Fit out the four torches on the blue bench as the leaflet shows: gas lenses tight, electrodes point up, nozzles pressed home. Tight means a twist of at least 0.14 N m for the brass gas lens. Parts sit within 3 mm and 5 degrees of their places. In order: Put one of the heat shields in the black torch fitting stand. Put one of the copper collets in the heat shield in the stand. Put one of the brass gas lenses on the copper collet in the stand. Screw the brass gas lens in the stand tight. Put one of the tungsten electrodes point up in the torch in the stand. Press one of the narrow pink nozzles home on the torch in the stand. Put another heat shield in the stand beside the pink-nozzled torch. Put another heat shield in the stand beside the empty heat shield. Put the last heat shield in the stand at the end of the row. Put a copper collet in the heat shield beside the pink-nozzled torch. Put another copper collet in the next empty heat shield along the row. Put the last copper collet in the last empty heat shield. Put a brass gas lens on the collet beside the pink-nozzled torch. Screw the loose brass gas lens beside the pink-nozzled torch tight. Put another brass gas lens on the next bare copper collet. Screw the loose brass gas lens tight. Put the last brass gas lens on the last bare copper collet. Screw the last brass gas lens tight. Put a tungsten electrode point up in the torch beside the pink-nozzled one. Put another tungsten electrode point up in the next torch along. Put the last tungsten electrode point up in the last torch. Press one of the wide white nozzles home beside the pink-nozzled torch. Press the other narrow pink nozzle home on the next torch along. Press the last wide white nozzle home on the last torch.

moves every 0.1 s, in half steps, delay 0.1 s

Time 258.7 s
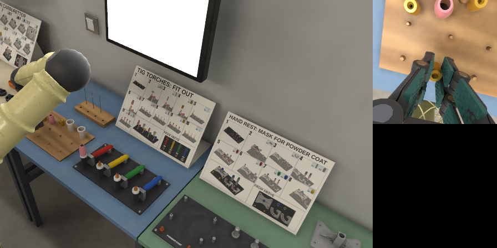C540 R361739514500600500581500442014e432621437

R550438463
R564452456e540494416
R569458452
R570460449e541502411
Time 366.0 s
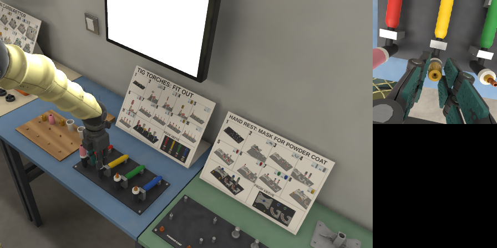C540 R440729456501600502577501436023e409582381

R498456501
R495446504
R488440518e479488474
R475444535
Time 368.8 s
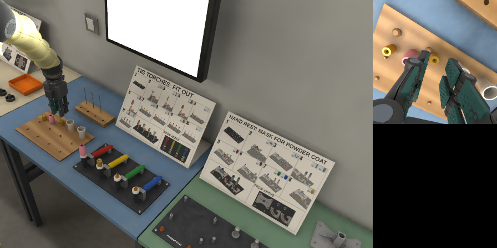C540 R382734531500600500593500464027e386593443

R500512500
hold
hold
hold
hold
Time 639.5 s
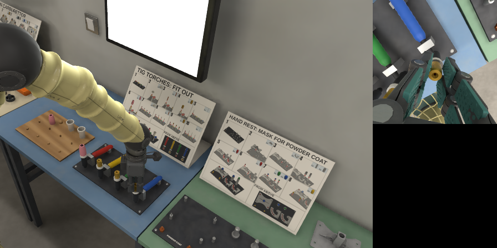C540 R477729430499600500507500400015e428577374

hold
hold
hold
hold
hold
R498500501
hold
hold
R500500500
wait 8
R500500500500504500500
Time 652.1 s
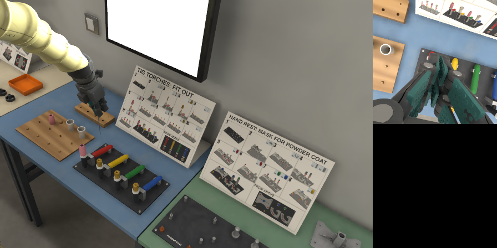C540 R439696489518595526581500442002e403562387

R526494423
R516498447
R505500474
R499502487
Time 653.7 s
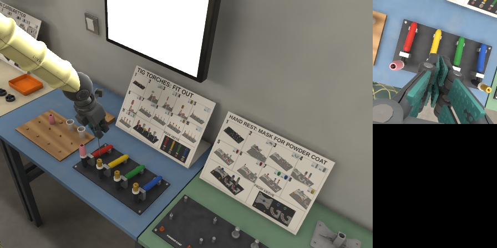C540 R443696461518595525581500442002e372552393

hold
hold
hold
hold
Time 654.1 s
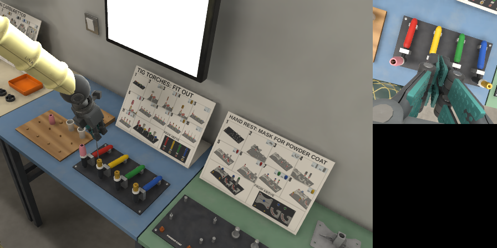C540 R442696459518595525582500442002e368551396

R501502502
R503506503
R503508501
R500508500
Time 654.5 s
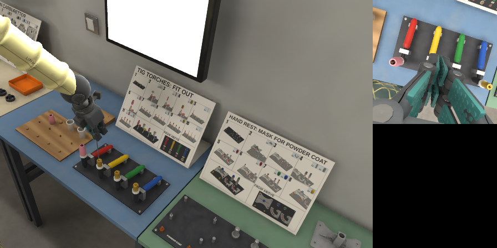C540 R442697459518595525582500442002e369552397

R498506501
R498506501
R500506500
R500506500
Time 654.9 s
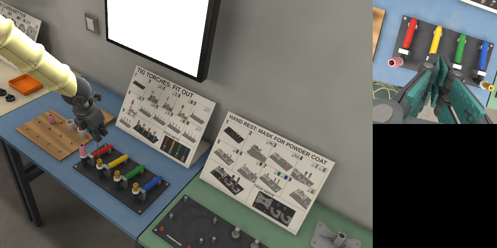C540 R442698459518595525582500442002e370552397

R500506500
R500506500
R500506500
R498506501
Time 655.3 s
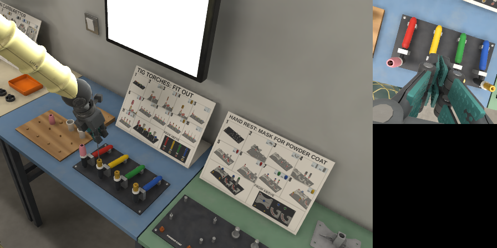C540 R443700459518595525582500442002e372552398

R498506501
R500506500
R500506500
R500508500
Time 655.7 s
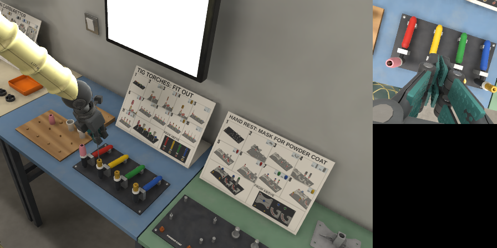C540 R443701459518595525582500442002e373553398

R498506501
R498506501
R500506500
R500506500
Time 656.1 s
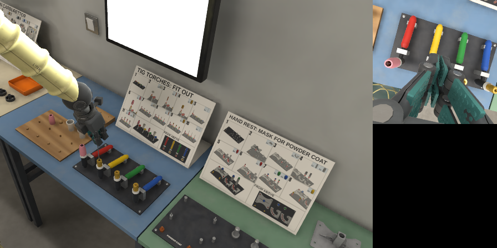C540 R443703459518595525582500442002e374553399

R500506500
R498506501
R498506501
R499506498
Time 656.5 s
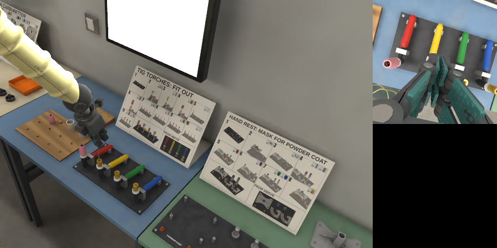C540 R443704459518595525582500442002e376554399

R499506498
R500506500
R498506501
R498506501
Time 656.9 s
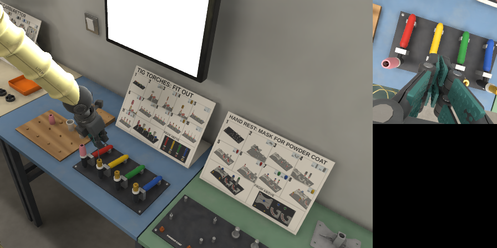C540 R443706459518595525581500442002e377554399

R500506500
R500506500
R500506500
R500506500
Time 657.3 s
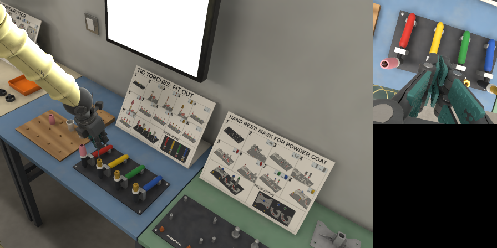C540 R443707459518595525582500442002e378555400

R498506501
R498506501
R498506501
R500506500
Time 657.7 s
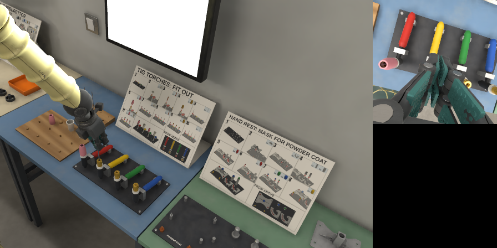C540 R443709459518595525581500442002e380555401

R500506500
R500506500
R498506501
R498506501
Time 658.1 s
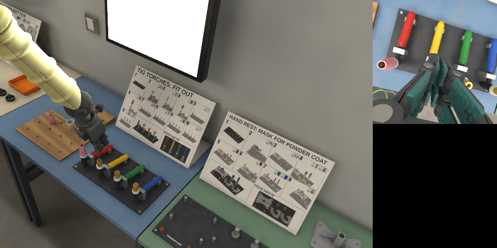C540 R443710459518595525582500442002e381556401

R500506500
R500506500
R500506500
R498506501
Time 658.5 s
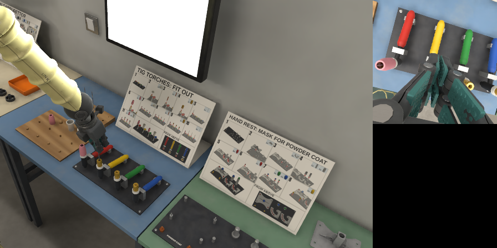C540 R443712459518595525581500442002e383556402

R498506501
R500506500
R500506500
R500506500
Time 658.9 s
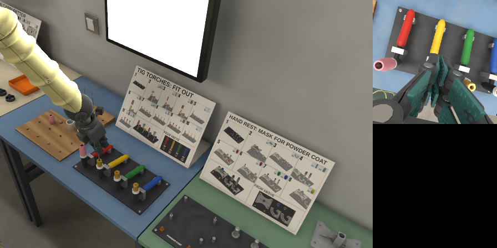C540 R443713459518595525582500442002e384557402

R498504501
hold
hold
hold
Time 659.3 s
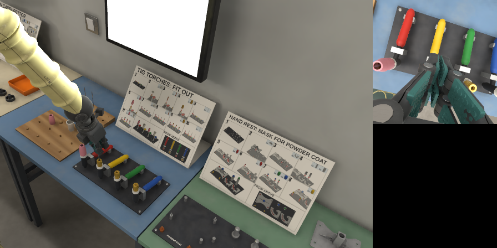C540 R443714459518595525582500442002e385557403

R500502500
R499504498
hold
R498502501
R498504501
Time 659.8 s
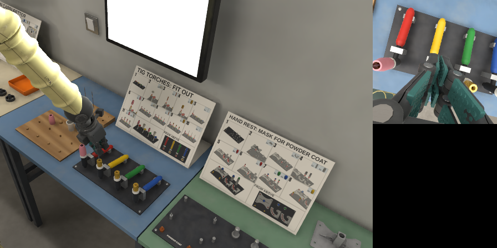C540 R443715459518595525582500442002e386557402

R500504500
R500504500
R500504500
R498504501
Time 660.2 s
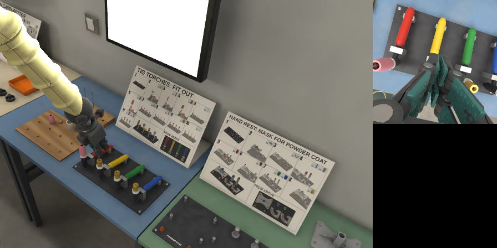C540 R443716459518595525582500442002e386558403

hold
R500502500
R500504500
R500504500
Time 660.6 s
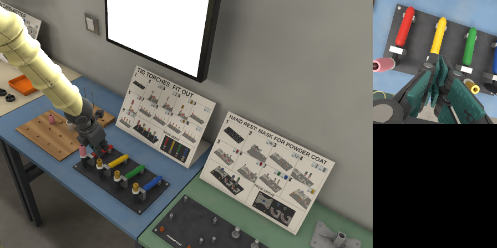C540 R442717459518595525582500442002e387558403

R500504500
R498502501
R498502501
R500504500
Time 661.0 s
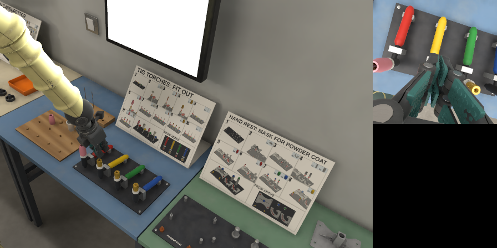C540 R442718459518595525582500442002e388559404

R500504500
R500504500
R498504501
R498504501
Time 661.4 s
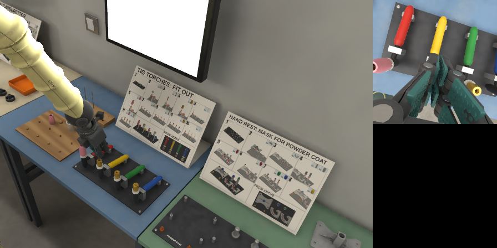C540 R443719459518595525582500442002e389559404

R500504500
R500504500
R500504500
R498504501
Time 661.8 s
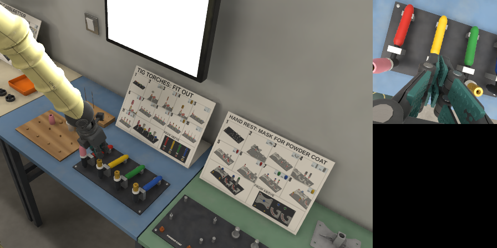C540 R443720459518595525582500442002e390559404

R498504501
R500504500
R500504500
R500504500
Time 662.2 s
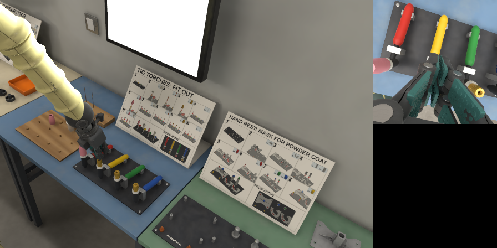C540 R442721459518595525582500442002e391560405

hold
R498500501
hold
R500500500
